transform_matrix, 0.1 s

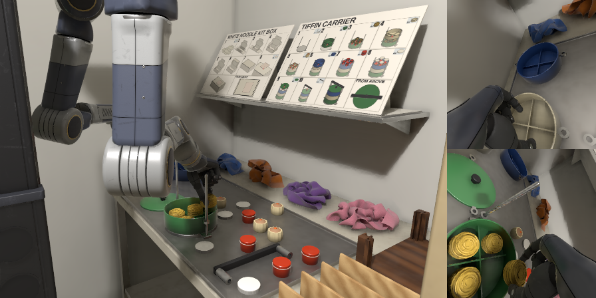R 343 58 893, 25 -24 -94, 71 71 0, 25, tips 15 19 124, 16 72 125, 6 45 63, -10 42 56, -22 42 51. L 304 475 888, 0 -4 -100, -80 -59 2, 32, tips 15 -14 124, 15 -79 126, 7 -43 74, -10 -40 66, -21 -39 59. Base. Camera -103 -690 1240, 54 81 -23, 83 -55 0
right matrix: -0.664 0.706 0.247 0.343 0.662 0.709 -0.245 0.058 -0.348 0.001 -0.938 0.893; gripper: 0.025; thumb: 0.015 0.019 0.124; index: 0.016 0.072 0.125; middle: 0.006 0.045 0.063; ring: -0.010 0.042 0.056; little: -0.022 0.042 0.051
left matrix: 0.595 -0.803 -0.002 0.304 -0.803 -0.595 -0.037 0.475 0.029 0.023 -0.999 0.888; gripper: 0.032; thumb: 0.015 -0.014 0.124; index: 0.015 -0.079 0.126; middle: 0.007 -0.043 0.074; ring: -0.010 -0.040 0.066; little: -0.021 -0.039 0.059
base: 0.000 0.000 0.000

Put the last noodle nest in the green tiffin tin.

right matrix: -0.665 0.706 0.243 0.335 0.663 0.708 -0.243 0.063 -0.344 -0.001 -0.939 0.888; gripper: 0.009; thumb: 0.016 0.033 0.122; index: 0.017 0.059 0.122; ring: -0.011 0.042 0.057; little: -0.021 0.042 0.051
left matrix: 0.676 -0.737 -0.001 0.307 -0.737 -0.676 -0.006 0.499 0.004 0.005 -1.000 0.869; middle: 0.007 -0.043 0.073
